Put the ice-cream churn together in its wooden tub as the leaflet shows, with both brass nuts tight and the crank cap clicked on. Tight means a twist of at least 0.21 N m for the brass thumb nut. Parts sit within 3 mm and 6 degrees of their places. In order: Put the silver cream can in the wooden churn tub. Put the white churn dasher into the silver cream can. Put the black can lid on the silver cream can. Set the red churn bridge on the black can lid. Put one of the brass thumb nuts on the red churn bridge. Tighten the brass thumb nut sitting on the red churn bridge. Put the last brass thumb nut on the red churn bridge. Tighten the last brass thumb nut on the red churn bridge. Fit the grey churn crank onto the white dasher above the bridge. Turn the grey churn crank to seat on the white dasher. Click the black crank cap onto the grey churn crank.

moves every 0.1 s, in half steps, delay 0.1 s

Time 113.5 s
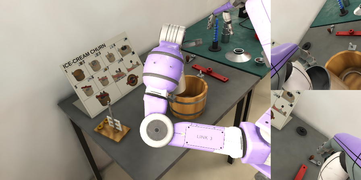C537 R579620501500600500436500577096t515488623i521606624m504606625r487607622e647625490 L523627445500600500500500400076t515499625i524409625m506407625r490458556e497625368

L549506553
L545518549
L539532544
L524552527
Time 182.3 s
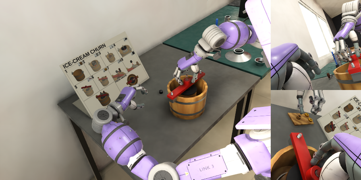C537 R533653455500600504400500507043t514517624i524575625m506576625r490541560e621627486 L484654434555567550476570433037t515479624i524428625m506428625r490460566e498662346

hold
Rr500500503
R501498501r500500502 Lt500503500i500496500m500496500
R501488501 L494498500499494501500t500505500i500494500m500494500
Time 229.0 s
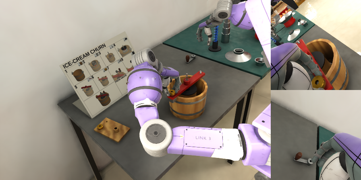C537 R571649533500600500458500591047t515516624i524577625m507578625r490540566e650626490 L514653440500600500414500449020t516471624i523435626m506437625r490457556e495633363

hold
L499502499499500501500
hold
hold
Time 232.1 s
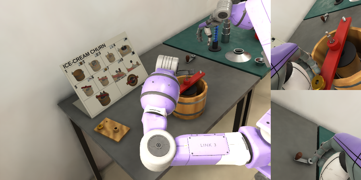C537 R571649533500600500458500591047t515516624i524577625m507578625r490540566e650625490 L514653439500600499514499401039t515480624i524426625m506426625r490460566e494627347

L501500499500434500500
L501498499500434500500
L500500500500438500500e504474531
L501500501500436500500
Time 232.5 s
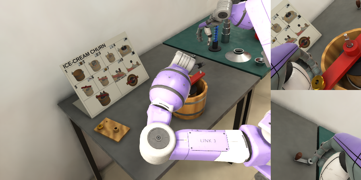C537 R571649533500600500458500591047t515516624i524577625m507578625r490540566e650625490 L514653439500600500553500415039t515480624i524426625m506426625r490460566e495623352

L501500501500436500500
L501502501500438500500
L500500500500450500500
L501500499500462500500
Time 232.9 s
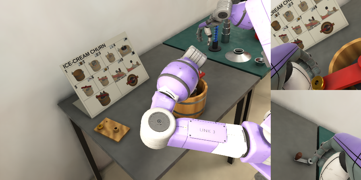C537 R571649533500600500458500591047t515516624i524577625m507578625r490540566e650625490 L515653439501600500584500445039t515480624i524426625m506426625r490460566e496619362

L501500499499480501500
hold
hold
L500500500500500500500t500498500i500502500m500503500
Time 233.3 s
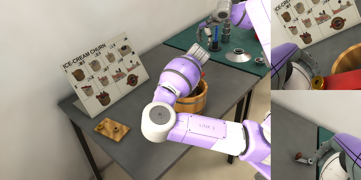C537 R571649533500600500458500591047t515516624i524577625m507578625r490540566e650625490 L515653439500600500588500453039t515480624i524426625m506426625r490460566e497619364

Lt500492500i500508500m500509500
Lt500494500i500506500m500505500
Lt501489498i499505499m500505498r500500499
Lt500500501i500501500m500502500r500501500
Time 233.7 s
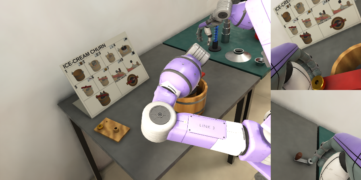C537 R571649533500600500458500591047t515516624i524577625m507578625r490540566e650625490 L515653439500600500588500453025t515473624i524432625m506433625r490460566e497619365

Lt500498500i500504500m500504500r500500501
Lt500504501i500503501r500500501
Li500504500
Lt501485496i499506498m500506497r500500498
Lt503469489i498513495m500513494r500500497
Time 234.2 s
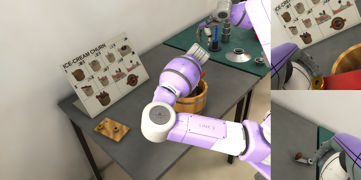C537 R571649533500600500458500591047t515516624i524577625m507578625r490540566e650625490 L515653439500600500588500453022t515473624i524435625m506436625r490460566e497619365

Lt504463484i498516494m499516492r500500497
L500500500t504467486m499515493r500500497
Lt503469487r500500497
Lt503471488i497515495m500514494r500500497
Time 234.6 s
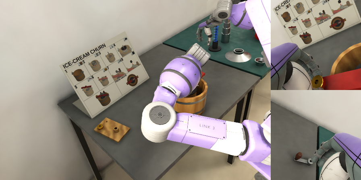C537 R571649533500600500458500591047t515516624i524577625m507578625r490540566e650625490 L515653439500600500588500453018t515470624i525436625m505437624r490460562e497619365

Lt503474490i497513496m500513495r500500497
Lt502476492i497512497m500511496r500499497
Lt502479493i498511497m500510496r500499497
Lt502480494i499510497
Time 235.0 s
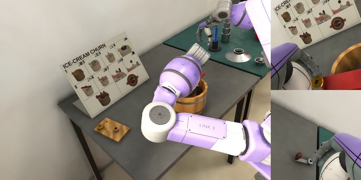C537 R571649533500600500458500591047t515516624i524577625m507578625r490540566e650625490 L515653439500600500588500453019t515470624i523435625m506437625r490459558e497619365

Lt502482495i499509497m500508497r500499498
Lt502484495i499508497
Lt501485495m500507497r500499499
Li498507498r500499499
Lt502482495i498508498m500508497
L500500500500502500500t502478493i498510497m500510496
L500500500500510500500i499511497
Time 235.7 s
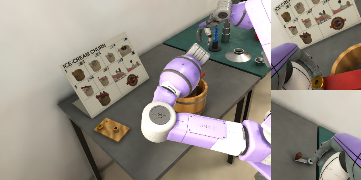C537 R571649533500600500458500591047t515516624i524577625m507578625r490540566e650625490 L515653439500600500588500453019t515471624i523435625m506437625r490457556e497619364

L500500500500520500500
L500500500500532500500
L500500500500542500500e493510461
L500500500500548500500t501480493i498509497m500509496
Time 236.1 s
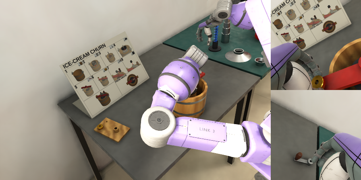C537 R571649533500600500458500591047t515516624i524577625m507578625r490540566e650625490 L515653439500600500573500431019t515470624i524435625m506437625r490457556e496620359

L500500500501548499500t501481494
L500500500501548499500m500509497
L500500500500548500500t501482494
L500500500500548500500t501481494
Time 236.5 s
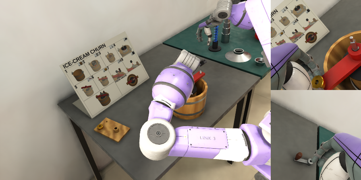C537 R571649533500600500458500591047t515516624i524577625m507578625r490540566e650625490 L515653439500600500548500412019t515470624i524435625m507437625r490457556e495624351

L500500500500548500500e497510473
L500500500500548500500
L500500503500546500500
L501500501501546499500
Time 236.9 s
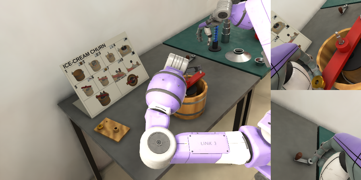C537 R571649533500600500458500591047t515516624i524577625m507578625r490540566e650625490 L515653439500600500510500401019t515471624i524435625m507437625r490457556e494627347

L501500501501548499500
L501500501500548500500
L501500501500548500500t502482494m499509496
L500500500500548500500e499504513
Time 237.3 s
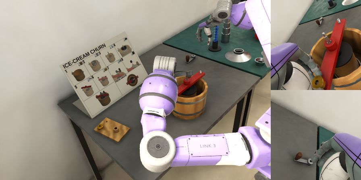C537 R571649533500600500458500591047t515516624i524577625m507578625r490540566e650625490 L515653440500600500479500402019t515471624i524435625m506437625r490457556e494629348

L500500500500548500500
L501500501500548500500
L500500503500548500500t501480493
L500500503499548501500
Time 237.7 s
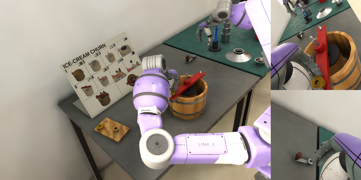C537 R571649533500600500458500591047t515516624i524577625m507578625r490540566e650626490 L514653440500600500447501415019t516471624i524436625m506437625r490457556e494631352

L500500500499548501500
L500500500500548500500
L499500501500546500500e503498538
L499500501500538500500t500479493i499510497m500509496
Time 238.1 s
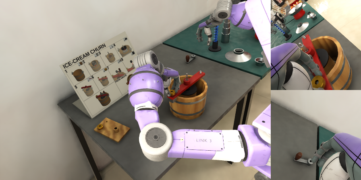C537 R571649533500600500458500591047t515516624i524577625m507578625r490540566e650626490 L514653440500600500421501439019t516470624i524435625m506437625r490457556e494632360

L501500501499528501500
L500500500499514501500
Li498510497
hold
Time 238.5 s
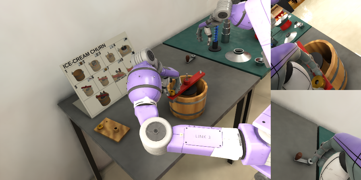C537 R571649533500600500458500591047t515516624i524577625m507578625r490540566e650626490 L514653440500600500413500450019t516470624i524435625m506437625r490457556e495632363

L500500500500500500500
Lt500485495i499507498m500507497
Lt500495499i500503499m500502499
Lt500501500i500499500m500499500
Lt500501500i500499500m500499500
Lt500501500i500498500m500498500
Lt500502500i500498500m500498500
Lt500506500i500494500m500494500r500501502
Lt499508500i500493500m500492500r500501505
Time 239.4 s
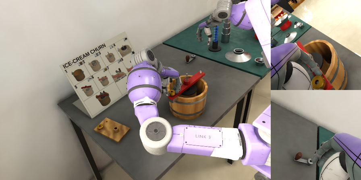C537 R571649533500600500458500591047t515516624i524577625m507578625r490540566e650626490 L514653440500600500413500450025t516474624i524432625m506434625r490457556e495632363

Li500495500r500502507
Lt500503500r500502506
Lt500501500r500501505
hold
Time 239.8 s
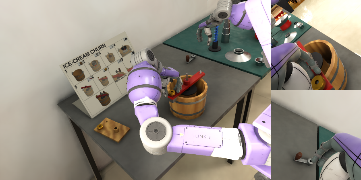C537 R571649533500600500458500591047t515516624i524577625m507578625r490540566e650626490 L514653440500600500413500450039t515480624i524426625m506427625r490460563e495632363

Lr500500502
hold
Lr500500501
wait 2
L500500500500488500500
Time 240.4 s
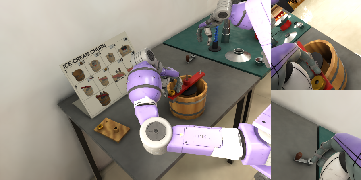C537 R571649533500600500458500591047t515516624i524577625m507578625r490540566e650626490 L514653440500600500414500449039t515481624i524426625m506426625r490460566e495632363

L500500500500472500500
L501500499500454500500
L501500499500442500500e496494453
L500500500500438500500
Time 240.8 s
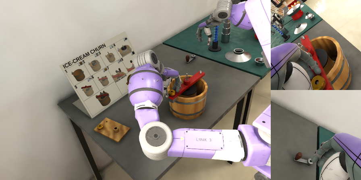C537 R571649533500600500458500591047t515516624i524577625m507578625r490540566e650626490 L515653440500600500437500422039t515481624i524426625m506426625r490460566e494631356

L500500500500436500500
L501500499500436500500e501486460
L501498499501438499500
L500498500501436499500
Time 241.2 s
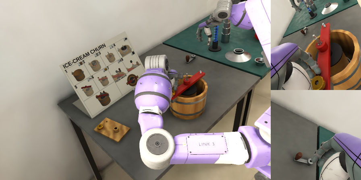C537 R571649533500600500458500591047t515516624i524577625m507578625r490540566e650625490 L515653440500600500473500404039t515481624i524426625m506426625r490460566e494629348

L500500500500436500500
L501500499500438500500
L501500499500436500500
L501500499500436500500e504478517
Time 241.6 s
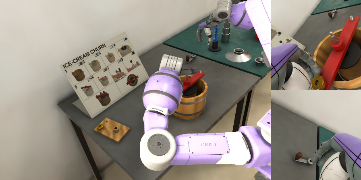C537 R571649533500600500458500591047t515516624i524577625m507578625r490540566e650625490 L515653439500600500520500402039t515481624i524426625m506426625r490460566e494626348

L501500501500436500500
L501500501500436500500
L501500499500436500500
L501500499500436500500e506476544
